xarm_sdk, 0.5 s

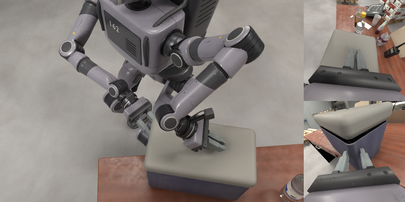R 286 338 127, 0 96 -26, 100 0 0, 37. L 219 567 250, -50 64 -58, 79 61 -1, 10. Camera 648 720 1074, -38 -42 -82, -74 67 0
right.set_servo_cartesian([285.5, 338.0, 126.7, -179.8, -74.7, 90.0])
right.set_gripper_position(330)
left.set_servo_cartesian([219.2, 567.0, 249.7, -179.2, -54.7, 127.3])
left.set_gripper_position(88)

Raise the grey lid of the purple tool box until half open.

right.set_servo_cartesian([285.4, 339.8, 127.1, -179.8, -74.7, 90.0])
right.set_gripper_position(314)
left.set_servo_cartesian([228.2, 571.9, 259.9, -164.0, -53.6, 114.3])
left.set_gripper_position(0)
